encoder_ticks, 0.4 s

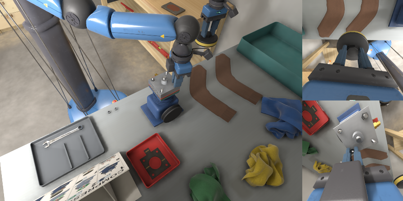R joints -18 55 39 0 -94 153, 688 -23 1078, 0 0 -100, -70 71 0, 12. L joints 8 49 56 0 -105 135, 688 298 1107, 0 0 -100, -60 -80 0, 36. Torso joints 829. Base. Camera 830 -452 1589, -29 49 -82, 86 51 0
1849,2674,2495,2050,976,3790,12,2137,2605,2690,2050,850,3585,36,829,0,0,2048

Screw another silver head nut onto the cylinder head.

1849,2671,2499,2050,974,3790,23,2137,2604,2693,2050,848,3585,0,829,0,0,2048
